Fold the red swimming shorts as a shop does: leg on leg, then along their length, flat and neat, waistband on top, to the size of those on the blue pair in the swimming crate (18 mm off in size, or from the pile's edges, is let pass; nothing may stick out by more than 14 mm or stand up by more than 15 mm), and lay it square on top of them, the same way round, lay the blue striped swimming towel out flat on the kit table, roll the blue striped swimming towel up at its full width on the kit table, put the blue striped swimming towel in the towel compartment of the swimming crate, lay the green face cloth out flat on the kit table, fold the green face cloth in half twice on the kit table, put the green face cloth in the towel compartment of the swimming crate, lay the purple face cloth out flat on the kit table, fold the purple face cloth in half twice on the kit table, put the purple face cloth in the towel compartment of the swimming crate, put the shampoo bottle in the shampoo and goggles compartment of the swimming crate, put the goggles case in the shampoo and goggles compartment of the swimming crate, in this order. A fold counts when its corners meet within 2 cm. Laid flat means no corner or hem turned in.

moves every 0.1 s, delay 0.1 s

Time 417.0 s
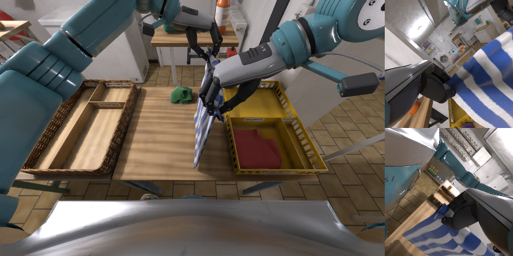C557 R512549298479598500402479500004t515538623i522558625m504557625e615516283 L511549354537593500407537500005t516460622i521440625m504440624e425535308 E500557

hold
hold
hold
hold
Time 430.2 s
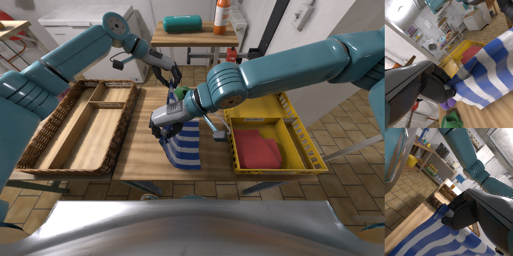C557 R477580298476597500403476500004t515538623i522558625m504557625e584523305 L476580355516599500401516499006t516461622i521440625m504440624e406545300 E500557

R469531501 L470531501500500506500
R469531501 L470530501500500506500e490504493
R469532501501501502500 L469532500500500508500t501490497
R468534501501501503500 L469533501500500509500
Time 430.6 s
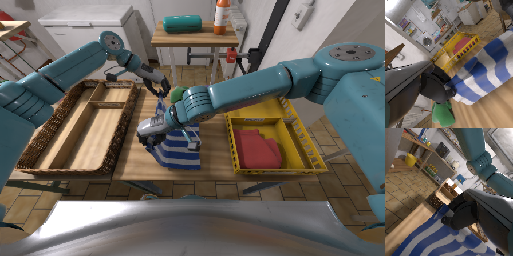C557 R464593299475597499403475499004t515538623i522558625m504557625e570535309 L463594355507600500400507499006t516462623i521441625m504441624e402548297 E500557

R468535500500500503500 L469535501500500510500i499509497
R468535501500500503500 L469535501500500510500
R470534501501500503500 L471533500500500510500m500503499
R472532500501501503500 L474531500500500510500t501489496i500509497
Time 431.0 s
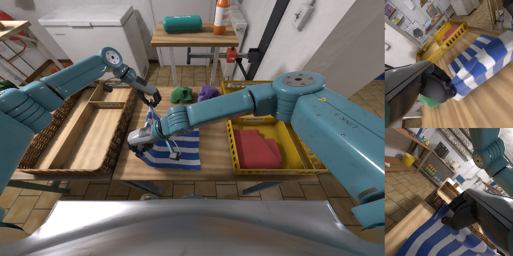C557 R450608299471596499404471499004t515538623i522558625m504558625e558549308 L449608355493600500400493499006t516462623i521441625m504441624e400551295 E500557

R474528501500501503500e476527489 L476527501500500510500
R476525501e479527487 L478524501500500510500
R478522501501500502500e481526486 L480522500501500509500
R480520501501500502500e482523485 L482520500501500509500
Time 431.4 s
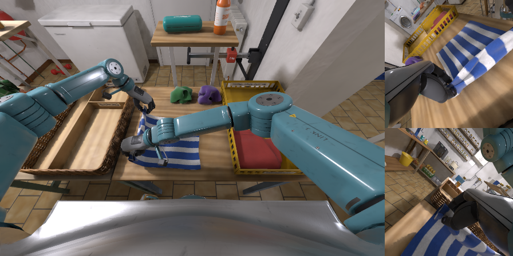C557 R439619298468595499405468500004t515539623i522558625m504558625e547560303 L438619355479598499402479500005t516463623i521442624m504442624e400554294 E500557

R482518501e483520486 L483518500500500510500
R485516501500501502500e485516487 L486515500500500509500
R491510501e491510492 L492509500500500506500
Re497504496 L497503500
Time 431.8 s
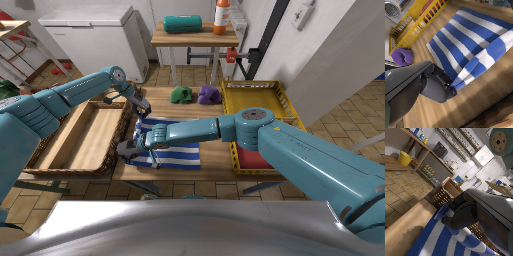C557 R432626298466594500406466500004t515539623i522558625m504558625e540568297 L431627355467594500406467500005t516463623i521442624m504442624e401555294 E500557

Li499508498
hold
Lm501502500
Lt501487495i500509497m501503499
R500500500
hold
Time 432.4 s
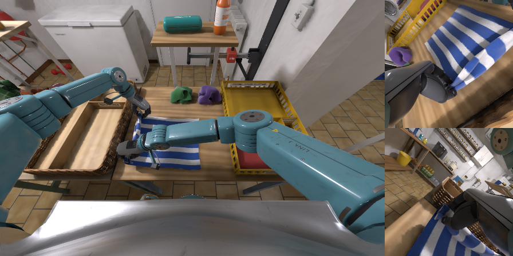C557 R431627299466594500406466500004t515539623i522558625m504558625e539569297 L431627355466594500406466500005t516464624i521443625m505443624e402555295 E500557

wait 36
R501505500500500502500 L501505500500500504500
R501509500500500505500e504511495 L502509500500500508500
R502510500500500506500e505513494 L503510501500500510500
R502509500500500506500e504509496 L503509501500500510500
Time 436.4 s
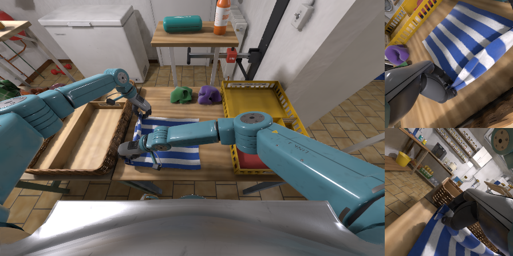C557 R431629299463593500407463500004t515539623i522558625m504558625e540570296 L431629355461592500408461500005t516464624i521444624m505443624e403555296 E500557

R503508499500500506500 L504508500500500509500
R505508499500500505500 L505508499500500508500
R508507500500500505500 L508507500500500507500
R510506500500500505500 L510506500500500507500
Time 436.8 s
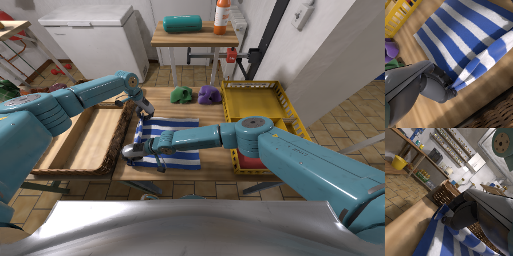C557 R432632299455589500411455500004t515539623i522558625m504558625e542573295 L432632355449586499414449499005t516464624i521444624m505444623e408556298 E500557

R512505500500500505500 L513505500500500507500
R513504500500500504500 L513505500500501507500
R509503500 L509503500
hold
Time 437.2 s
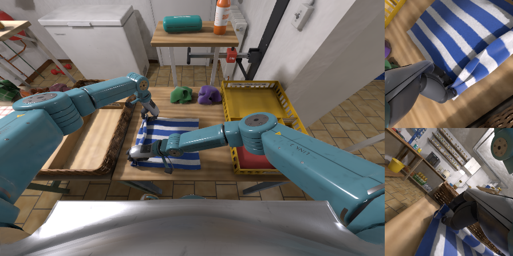C557 R437634299449586500414449500004t515539623i522558625m504558625e545572297 L437634355441581499419441500005t516464624i521444624m505444623e415557300 E500557

hold
hold
hold
R500500499500500494500 L500499500500500494500t500487496i499507498m500501500e492497498
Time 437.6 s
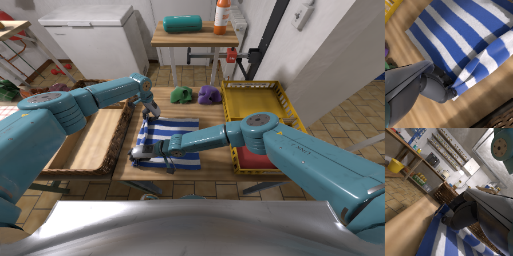C557 R438634299449586500414449500004t515539623i522558625m504558625e546572297 L438635355440580500420440500005t516464624i521444624m505444623e416557301 E500557

R499499499500500488500t501508497i499492497m501497498e502514491 L500499500500500487500t500488496i499506498
R500499500500500485500t500501500i499498499m501500500e498511492 L499498500500499484500t500492498i500503499m500499501
R500498500500500484500t500495501i499502500m500503500e492506494 L500499500500500483500t500499499i500498500m499497501
R502499501499500484500t500492501i500505500m500505500e490504495 L501500500500500483500t499505500i500493500m499493501
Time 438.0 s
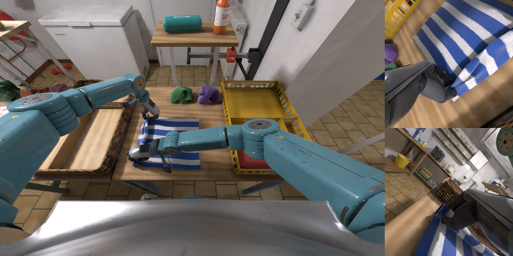C557 R438634299462592500408462500006t515538623i521559625m504558625e546576294 L438634355453588499412453500006t516464624i521443625m505443624e411557299 E500557

R502499501500500484500t500494501i500503500m500503500e487500496 L502499501500500484500t499504500i500496500m500496501
R503499500500500485500t500491500i500507500m500507500e487499497 L502499501500500485500t499510501i500491501m500492501
R505499500500500487500t500497500i500502500m500502500e489499497 L503499500500500485500t500505501i500496501m500497501
R506500500500500488500t500494500i500506500m500506500e491497500 L505500499500500485500t500508500i500493500m500493500
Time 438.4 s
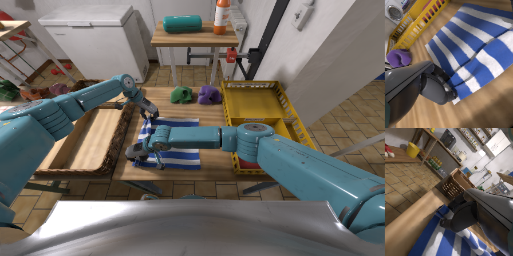C557 R440634299484599500401484500019t515529625i521564625m504564625e541576292 L440634356475597500403475500018t515470624i521436625m504437625e407559296 E500557

R507500500500500489500t500499500i500502500m500502500 L507499500500500486500t500501500i500499500m500498500
R504500500500500489500t500494500i500507500m500507500 L504499500500500487500t500506500i500494500m500494500
R501498500500500489500t500499500i500501500m500501500 L501497500500500487500t500501500i500499500m500498500
R499497499500500489500t500494500i500506500m500506500 L499498499500500487500t500507500i500494500m500493500
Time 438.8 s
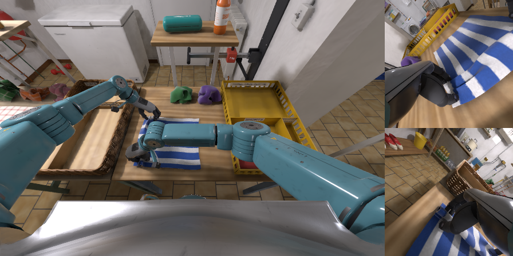C557 R443634299500600500400500500029t515525625i521569625m504569625e537574293 L443634355495600500400495500030t515476624i521431626m504431626e406563294 E500557

R499497500500500489500t500498500i500501500m500502500 L498498500500500487500t500501500i500499500m500499500
R499498500500500489500t500493500i500506500m500506500 L499498500500500487500t500506500i500494500m500495500
R499498500500500490500 L499497500500500488500
R499498500500500493500 L499498500500500493500
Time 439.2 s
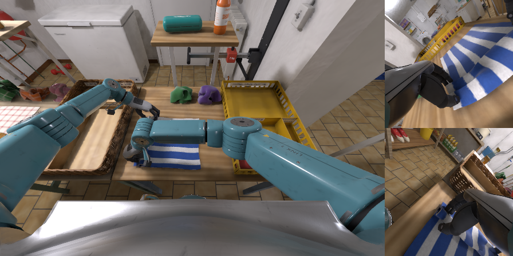C557 R443633298518598500402518500041t515519625i521575625m504575625e527568292 L443632355517599500401517500041t515481624i521425626m504425626e408566293 E500557

hold
Rm500501500 L501500500
hold
hold
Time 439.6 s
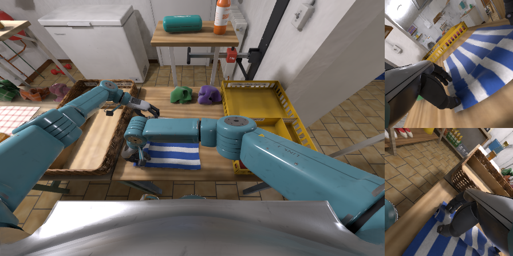C557 R443632298523597500403523500046t515516625i521577625m504577625e526568291 L443632355521598500402521500046t515484624i521423626m504423626e408566293 E500557

hold
R500500501
R499501501
hold
hold
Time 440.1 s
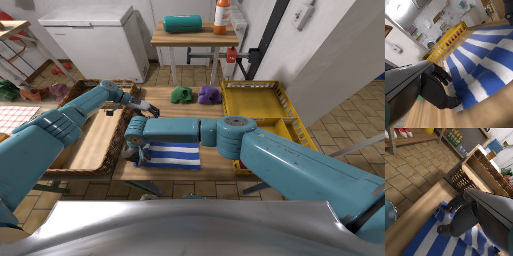C557 R443632299522597500403522500046t515516625i521577625m504578625e526568291 L443632355521598500402521500046t515484624i521423626m504423626e408566293 E500557

hold
R502499500500500501500t500501500i500499500m500499500 L502499500t500499500i500501500
R504498500500500502500 L503498500i500502500m500501500
R505497500500500503500t501505500i500497500m500498500 L504498500
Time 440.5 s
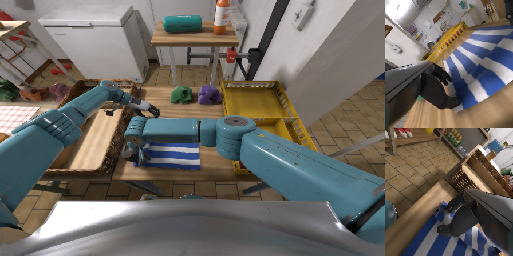C557 R443632299522598500402522500046t515516625i521577625m504578625e526568292 L443632355521598500402521500046t515484624i521423626m504423626e408566293 E500557

R505498500500500503500t500503500m500498500 L504498500t500498500i500502500m500502500
R505499500t501505499i500497499 L505499500500500499500t500495499i500503499m500502499
R506499500t501510498i500493499m500496499 L506499500t500498500i500503500m500503500
R507499500t500501500i500499500m500499500 L507500500t500496500i500503500m500502500
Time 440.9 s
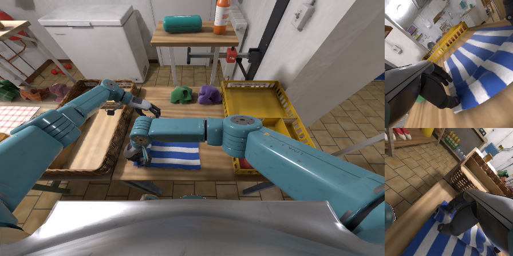C557 R445632299518598500402518500040t515520624i521574625m504575625e531569293 L445631355521598500402521500041t515481624i521425625m504425625e408566293 E500557

R507500500t500506499i500496499m500497499 L507500500t501490498i500507499m500504499
R507500500t501513497i500491498m500494499 L507500500500500499500t500499500i500501500m500501500
R507500500t501516496i500490498 L507499500t500493499i500506499m500504499
Rt500509498 Lt499504501i500497500m500500501
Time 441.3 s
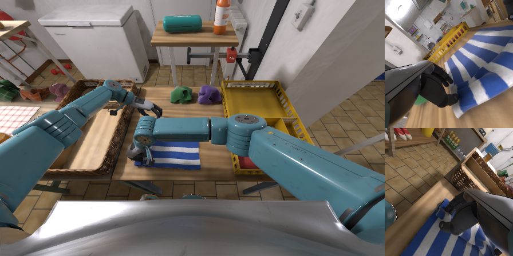C557 R448631299518598500402518500025t516529623i521567624m504571624e534569294 L448631355522598500402522500030t516474623i521431625m504429625e408566293 E500557

Rt500501500i500498500m500498500 Lt500503501
Rt499496502i500501501 Li500496501
Rt499495502i500502502m500499501
Rt499495502
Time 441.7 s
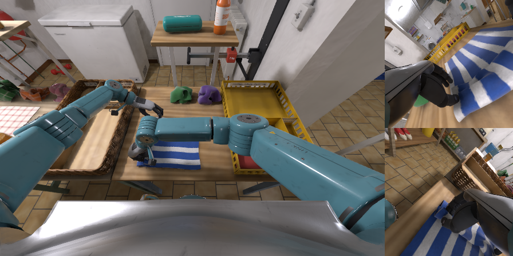C557 R449631299518598500402518500014t516536622i521562623m504567624e535569295 L449631355523597500403523500034t515477624i521428625m504429626e409567293 E500557

hold
Rm500499500
hold
R500500500500500501500 Li500501500
R501500500500500505500t500499500 L501501500500500505500
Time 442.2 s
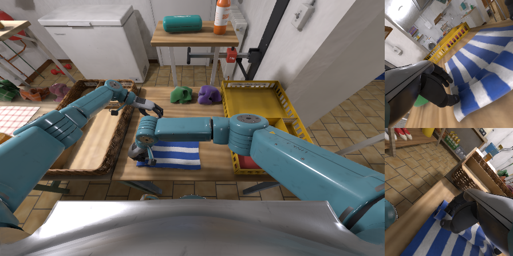C557 R449631299518598500402518500019t515531624i521564625m504566625e535569295 L449631355523597500403523500034t515478625i521428626m504429626e409567293 E500557

R503501500500500510500 L502502500500500511500
R503502500500500512500 L503503500500500514500
R503503500500500513500i500501500 L504503500500500515500i500499500e498490504
R502503499500500513500t500498500i500502500m500501500 L503503500500500515500e500489506
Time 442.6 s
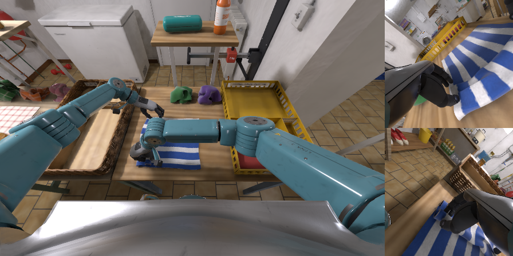C557 R449632299507600500400507500020t515530624i521564625m504566625e541573295 L449632355510600500400510500034t515478625i521429626m504429626e407565293 E500557

R503503500500500513500t500497500i500503500 L502503500500500515500m500499500
R503503500500500513500t500492501i500508501m500507501 L503503500500500515500
R502503500500500513500t500496500i500503500m500503500e519509495 L503503500500500515500t500501500i500499500m500498500
R502501499500500515500t500493500i500506500m500506500 L503501500500500515500
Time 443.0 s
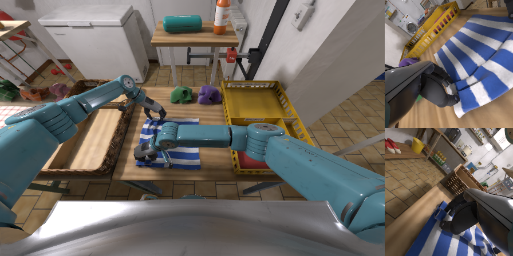C557 R450633299488599500401488500027t515526624i521568625m504568625e550578293 L449633355487599500401487500035t515478625i521428626m504428626e408561296 E500557

R502499500500500517500t500498500i500501500m500501500 L502498500500500516500
R502498500500500518500t500495500i500505500m500504500 L501497500500500517500t500503500i500498500m500498500
R501497500500499518500t500498500i500502500m500502500 L501497500500500517500t500502500i500499500m500499500
R501498499500500516500t500495500i500505500m500505500 L501497500500500515500t500504500i500496500m500497500
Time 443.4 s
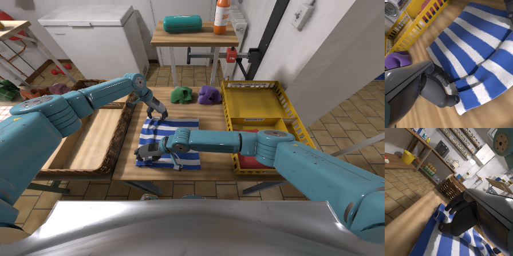C557 R450632299465594500406465500037t515521624i521572625m504573625e559582290 L449633355465594500406465500038t515479625i521427626m504426626e413558299 E500557

R501498501500500514500e509505495 L501497500500500513500
R499498500500500511500 L499498500500500511500t500502500i500498500
R495498501t501496500i500503500m500503500 L494498499500500505500t500504500i500497500m500497500
R490499500500500499500i500503500 L490498499500500498500t500502500i500498500
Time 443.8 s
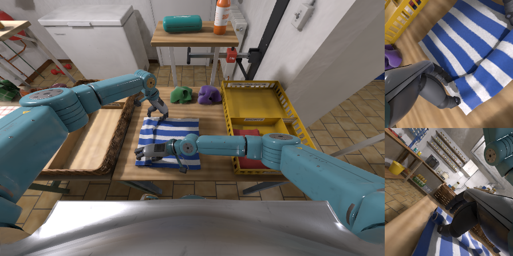C557 R449631299446584500416446500046t515517624i521577625m504577625e563584288 L448631355447585500415447500044t515483625i521423626m504423626e418555302 E500557

R487499501500500497500t500495500i500505500m500504500 L487499500500500495500t500505500i500495500m500495500
R488499502500500497500t500498500i500503500m500502500 L488500500500500496500t500502500i500498500m500498500
R489499501500500496500t500495500i500505500m500505500 L489500499500500496500t500506500i500495500m500495500
R489499500500500495500t500498500i500502500m500502500 L489499499500500495500t500502500i500498500m500498500
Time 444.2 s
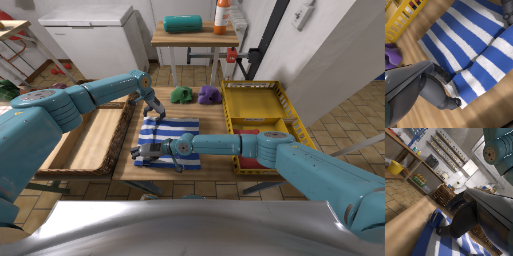C557 R445631299448585500415448500054t515512624i521582625m504581625e558582290 L444631355450587500413450499052t515487625i521419626m504419626e414555300 E500557

R492501500500500492500 L491501499500500492500t500503500i500498500m500498500
R496503500500500488500t500501500i500498500m500499500 L494503499500500488500t501500500
R497503501500500486500 L496504500500500486500
R497504501500500486500t500501500i499500500 L496504500500500486500
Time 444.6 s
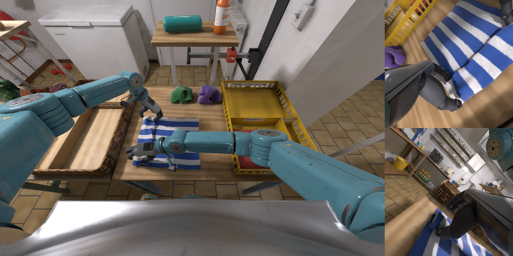C557 R442631299458591500409458499058t515510624i521583625m504583625e552581290 L441631355461592500408461499058t515490625i521417626m504417626e408556298 E500557

R497503501500500486500t500501500i500499500m500499500 L496504500500500486500
R498503501500500487500 L497504500500500487500i500501500e494505495
R499502501500500492500 L498502500500500492500
hold
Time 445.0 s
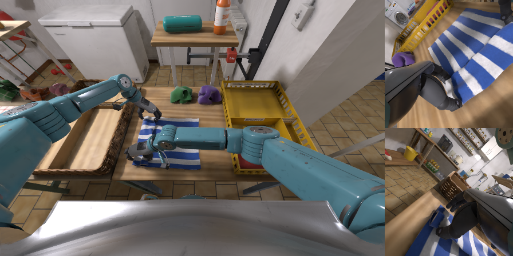C557 R441633299477597500403477500056t515511624i521582626m504582625e545578292 L440633355480598500402480499058t515489625i521417626m504417626e405560295 E500557

L501500500
hold
hold
hold
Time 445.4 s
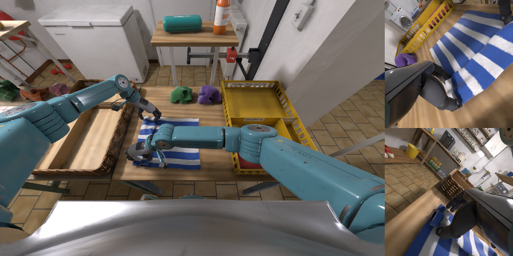C557 R441633300480598500402480500056t515511624i521582626m504582625e545578292 L440633355482598500402482499057t515489625i521417626m504417626e404559294 E500557

R500498499 L500498500
R502488499 L502488500
R504478500 L504478500
R506477500 L507476499
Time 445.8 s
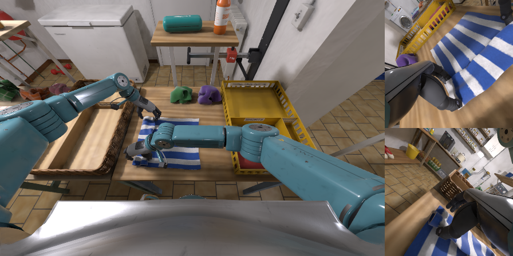C557 R442630299480598500402480500056t515511624i521582626m504582625e545577293 L441630355482598500402482499057t515489625i521417626m504417626e404559294 E500557

R509480501t500498500i500503500m500502500 L509480499t500502500i500498500m500498500
R515484501500500496500 L515484499499500497500
R522488501500500493500t500498500m500502500 L522488498499500494500t500503500i500497500m500498500
R530490501500500492500t500497500i500503500m500503500 L532490496500500492500t500503500i500497500m500498500
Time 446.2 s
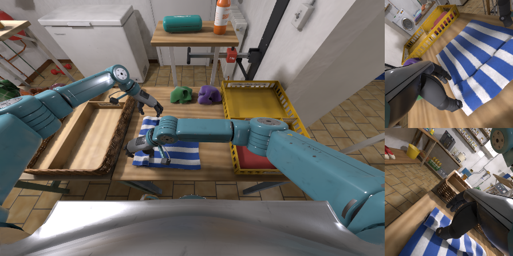C557 R447622300483599500401483500059t515510624i521584626m504584625e550574296 L446622354485599500401485499060t515491625i521416626m504415626e402555295 E500557

R537492501500500491500i500502500 L539492494500500492500t500503500i500497500m500497500
R540494501500500491500t500495500i500504500m500505500 L541494494500500492500t500504500i500496500m500496500e509503503
R540496501499500491500 L541497495500500493500e511503504
R538499501 L540499495500500495500e514504506
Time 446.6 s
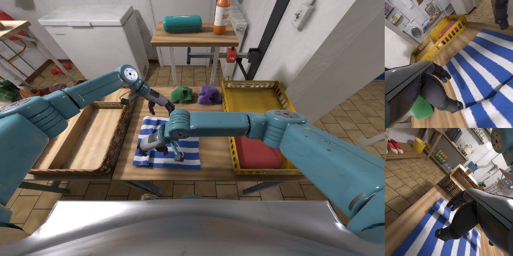C557 R463619300495600501400495500066t515506624i521588626m504588625e560570299 L462619352496600500400496499068t515495625i521412626m504412626e404557295 E500557

R537503501 L538502496e517504507
R536505501 L537504497
R536507500e533496494 L536507497
R536510500 L536511497
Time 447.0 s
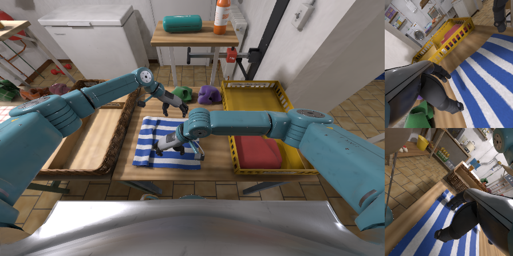C557 R479620301498600500400498500069t515505624i521589626m504589625e574568299 L479620351499600500400499500070t515496625i521411626m504411626e412558298 E500557

R536513501 L536513498
R537516500 L536516498
R534516500 L534516498
R521511500 L521511498
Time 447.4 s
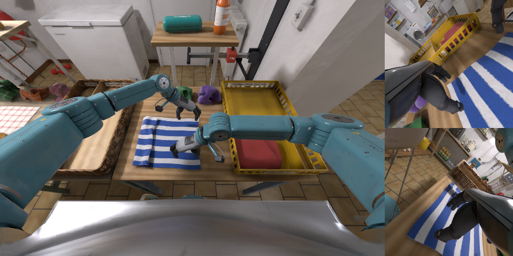C557 R494626301498600500400498500069t515505624i521589626m504589625e588568294 L494626350499600499400499500070t515496625i521411626m504411626e423562301 E500557

R508504500
L500500500
R499500500 L500500500
R500501500 L500501500t500499500i500501500m500501500
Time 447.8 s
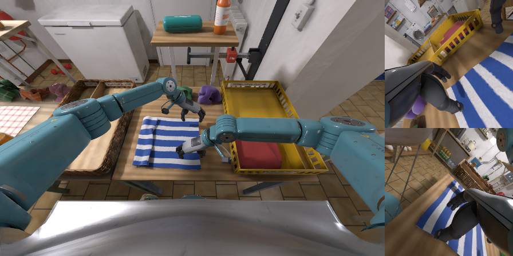C557 R498627301498600500400498500069t515505624i521589626m504589625e593567291 L498628350499600500400499499070t515496625i521411626m504411626e429563301 E500557

R500506500 L500506500t500496500
R500512500500499500500 L499511499500501500500t500499500
R500515500 L499514498t500497500i500501500m500501500
R500514500 L499514498t500501500
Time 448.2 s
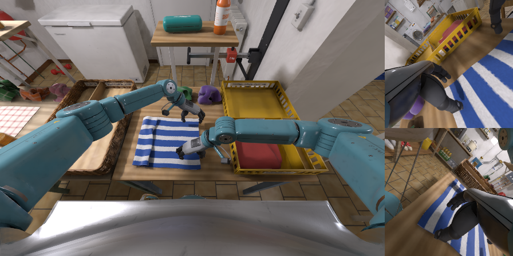C557 R498631301498600500400498499069t515505624i521589626m504589625e592569291 L498631349499600500400499500067t515494625i521411626m504411626e429564301 E500557

R500511500 L500511499
R500508500 L500508500
R500508500501499499500 L500507500
R500507500 L500506500
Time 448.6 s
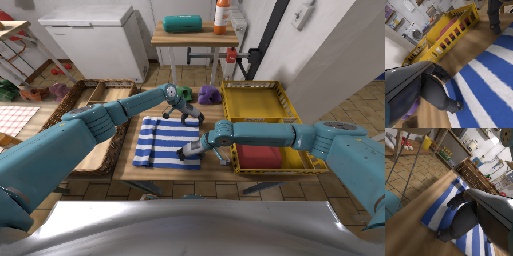C557 R498635301498600500400498499069t515505624i521589626m504589625e591571290 L498635349499600500400499500067t515494625i521412626m504412626e431567300 E500557

R500504500500500500500 L500504500
hold
hold
R499502500t500505500i500496500m500495500 L499502500t500496500i500504500m500505500
Rt500507500 L498502500t500493500i500506500
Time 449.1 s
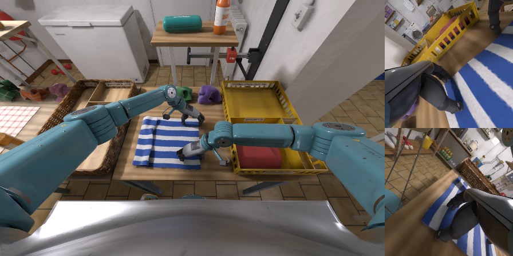C557 R498636301498600500400498498069t515505624i521588626m504589625e591571290 L498636349499600500400499500067t515495625i521412626m504412626e432567300 E500557

R497503500i500495500m500495500 L496502500t500496500i500503500m500505500
R497503500t500506500i500493500m500493500 L496502500t500494500i500505500m500505500
R497502500i500495500m500495500 L495502500t500490500m500505500
R497502500t500507500i500493500m500494500 L495502500t500489500i500506500m500505500
